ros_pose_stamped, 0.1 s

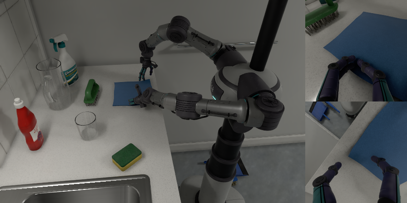R 349 -361 42, 2 2 -100, 70 72 3, 60, tips 0 -32 96, 8 31 97, -8 48 96. L 433 -184 16, 49 -62 -62, -85 -50 -17, 3, tips 0 8 96, 8 -7 96, -8 -7 96. Camera 431 700 715, -8 -78 -62, -99 10 1
right_pose: {position: {x: 0.3490, y: -0.3608, z: 0.0417}, orientation: {x: 0.377, y: 0.926, z: 0.012, w: 0.006}}
right_gripper: {position: 0.0604}
right_thumb: {thumb_x: 0.0000, thumb_y: -0.0321, thumb_z: 0.0957}
right_index: {index_x: 0.0076, index_y: 0.0314, index_z: 0.0968}
right_middle: {middle_x: -0.0076, middle_y: 0.0478, middle_z: 0.0964}
left_pose: {position: {x: 0.4326, y: -0.1838, z: 0.0156}, orientation: {x: 0.762, y: -0.477, z: 0.412, w: 0.148}}
left_gripper: {position: 0.0033}
left_thumb: {thumb_x: 0.0000, thumb_y: 0.0076, thumb_z: 0.0963}
left_index: {index_x: 0.0076, index_y: -0.0067, index_z: 0.0964}
left_middle: {middle_x: -0.0076, middle_y: -0.0072, middle_z: 0.0963}

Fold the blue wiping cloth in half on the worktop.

right_pose: {position: {x: 0.3483, y: -0.3609, z: 0.0384}, orientation: {x: 0.377, y: 0.926, z: 0.012, w: 0.006}}
right_gripper: {position: 0.0566}
right_thumb: {thumb_x: 0.0000, thumb_y: -0.0322, thumb_z: 0.0964}
right_index: {index_x: 0.0076, index_y: 0.0311, index_z: 0.0969}
right_middle: {middle_x: -0.0076, middle_y: 0.0388, middle_z: 0.0964}
left_pose: {position: {x: 0.4327, y: -0.1834, z: 0.0144}, orientation: {x: 0.763, y: -0.477, z: 0.411, w: 0.148}}
left_gripper: {position: 0.0041}
left_thumb: {thumb_x: 0.0000, thumb_y: 0.0078, thumb_z: 0.0965}
left_index: {index_x: 0.0076, index_y: -0.0067, index_z: 0.0961}
left_middle: {middle_x: -0.0076, middle_y: -0.0094, middle_z: 0.0972}
